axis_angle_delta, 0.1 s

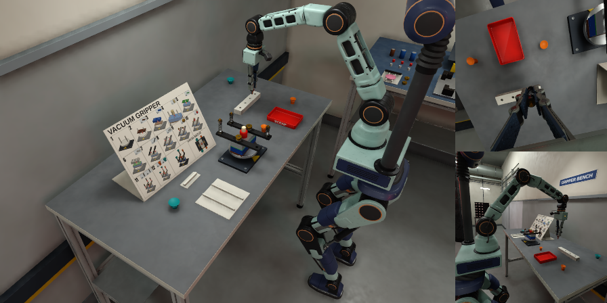R 580 -22 1022, 1 0 -100, -1 100 0, 14. Base. Camera -103 1245 1857, 41 -63 -65, -84 -54 0

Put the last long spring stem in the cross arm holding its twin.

position: -3.0 4.4 0.6; rotation: 0.39 0.92 -0.05 0.4; gripper: 0.0
base: 0.0 0.0 0.0
